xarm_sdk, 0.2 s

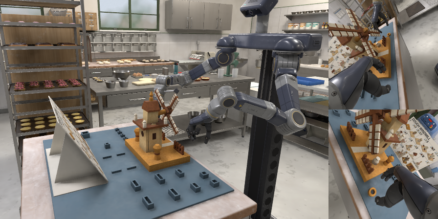R 567 -195 993, 1 -2 -100, 85 53 -1, 57, tips 15 11 124, 24 83 126, 6 83 125, -10 40 66, -22 39 60. L 524 169 1021, 0 0 -100, -42 91 0, 45, tips 15 -17 124, 24 -76 125, 6 -77 126, -10 -40 66, -21 -39 59. Base. Camera 1132 979 1448, -45 -85 -28, -88 47 1
right.set_servo_cartesian([567.1, -194.9, 993.1, -179.6, 1.4, 122.0])
right.set_gripper_position(505)
right.move_thumb(14.6, 10.8, 124.3)
right.move_index(23.9, 82.6, 125.6)
right.move_middle(5.9, 83.2, 125.2)
right.move_ring(-10.3, 40.0, 65.8)
right.move_little(-21.7, 38.8, 59.9)
left.set_servo_cartesian([523.8, 169.3, 1020.6, 180.0, 0.1, -155.1])
left.set_gripper_position(395)
left.move_thumb(14.6, -16.8, 124.4)
left.move_index(23.9, -76.0, 125.4)
left.move_middle(6.5, -76.8, 125.6)
left.move_ring(-9.8, -40.2, 66.0)
left.move_little(-21.2, -38.7, 59.5)
base.move(0.0, 0.0, 0.0)

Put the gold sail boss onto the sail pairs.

right.set_servo_cartesian([566.6, -199.7, 960.7, -179.9, 0.3, 120.5])
right.set_gripper_position(506)
right.move_thumb(14.8, 11.2, 124.3)
right.move_middle(6.1, 83.4, 125.1)
right.move_ring(-10.4, 40.7, 65.1)
right.move_little(-21.4, 38.7, 60.0)
left.set_servo_cartesian([523.7, 169.1, 1020.4, 180.0, 0.0, -155.1])
left.set_gripper_position(396)
left.move_thumb(14.7, -16.7, 124.4)
left.move_index(23.8, -76.9, 125.3)
left.move_middle(6.4, -76.8, 125.6)
left.move_ring(-9.9, -40.3, 66.2)
left.move_little(-21.0, -38.8, 59.5)
base.move(-0.1, 0.0, 0.0)
